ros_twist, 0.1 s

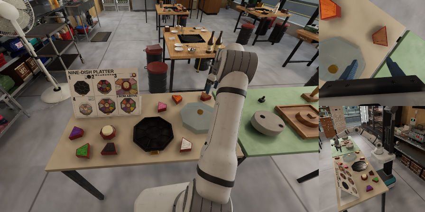R 656 -293 937, 0 0 -100, 53 -85 0, 76. Base. Camera 4 138 1486, 70 -10 -70, -14 -99 0

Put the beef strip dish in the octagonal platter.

twist: {linear: {x: 0.145, y: -0.005, z: -0.076}, angular: {x: 0.00, y: 0.07, z: 0.17}}
gripper: {position: 0.076}
cmd_vel: {linear: {x: 0.000, y: 0.000}, angular: {z: 0.00}}
